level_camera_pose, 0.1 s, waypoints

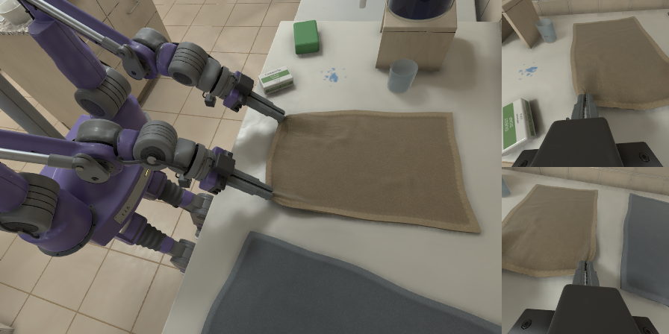R -72 558 288, 73 67 -13, -17 0 -99, 3. L -36 558 495, 73 67 -12, -17 0 -99, 4. Camera 594, -16 84 53, 98 18 0
R482640322573567487483500401003 L491640374573567488483500401004

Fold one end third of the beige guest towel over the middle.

R462637324573567488483500401000 L471637379573567488483500401000
